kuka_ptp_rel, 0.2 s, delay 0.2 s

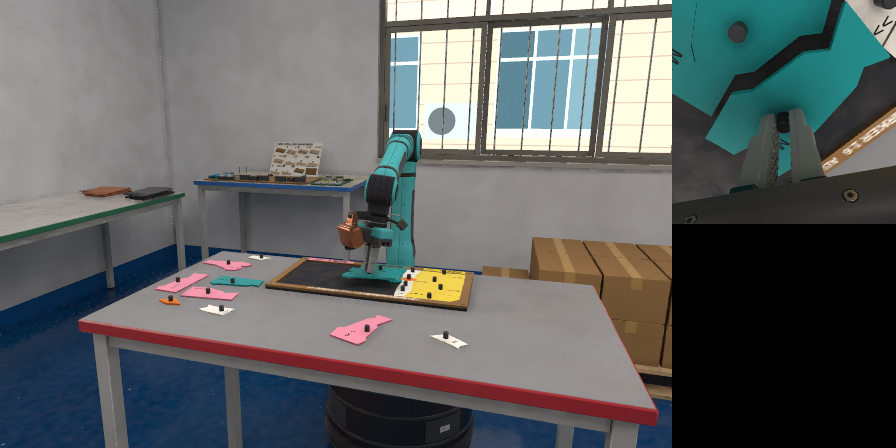R joints -4 -14 119 -7 68 44, 530 3 55, 13 -11 -98, 62 78 0, 11. Base. Camera 1852 340 477, -93 -31 -21, -31 95 0

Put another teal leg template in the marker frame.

PTP_REL {A1 -0.10, A2 0.09, A3 0.04, A4 -0.02, A5 -0.11, A6 0.12}
GRIP(0.0)
